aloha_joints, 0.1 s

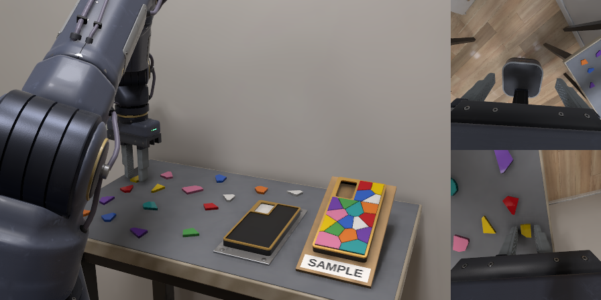R joints 19 51 -2 70 -21 54 -134, 558 -395 17, 0 0 -100, 82 58 0, 29. L joints -39 35 -5 83 -14 75 39, 446 -7 251, 0 0 -100, 0 -100 0, 110. Torso joints 505. Base. Camera -485 -191 437, 88 -35 -33, -37 -93 0
[-0.674, 0.605, -0.089, 1.440, -0.247, 1.307, 0.685, 1.00, 0.339, 0.885, -0.035, 1.222, -0.373, 0.943, -2.340, 0.26, 0.505, 0.000, 0.000, 0.000]

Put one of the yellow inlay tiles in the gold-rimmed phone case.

[-0.674, 0.605, -0.089, 1.440, -0.247, 1.307, 0.685, 1.00, 0.341, 0.889, -0.035, 1.221, -0.374, 0.938, -2.340, 0.26, 0.505, 0.000, 0.000, 0.001]
